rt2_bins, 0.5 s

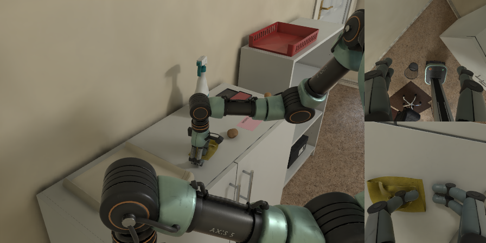R 456 -433 6, -7 -12 -99, 51 85 -14, 24, tips 0 -21 129, 12 20 131, -12 20 130. L 657 237 246, 0 0 -100, 0 -100 0, 126, tips 0 75 145, 12 -74 147, -12 -74 147. Camera 623 556 778, -8 -85 -52, -99 10 0

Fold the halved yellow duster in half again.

0 130 131 146 147 117 128 207 128 128 128 128 128 128 128 128 128 128 128 128 128 128 128 0 128 128 128 128 128 128 128 128 128
